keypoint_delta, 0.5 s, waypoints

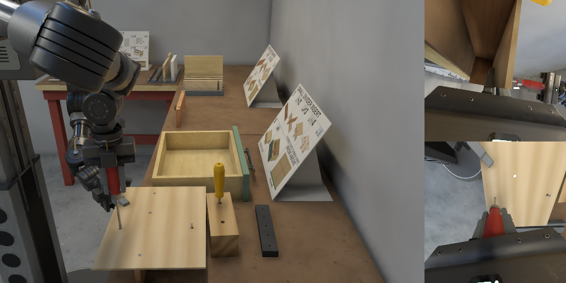R -232 457 721, 0 100 -1, 98 0 18, 27. L -244 581 827, 67 0 -75, 0 -100 0, 5. Base. Camera 1469, 0 42 91, 100 0 0

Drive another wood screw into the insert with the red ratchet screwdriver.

R498508499536500528464500476 L500501499502504502502494502 B500500500
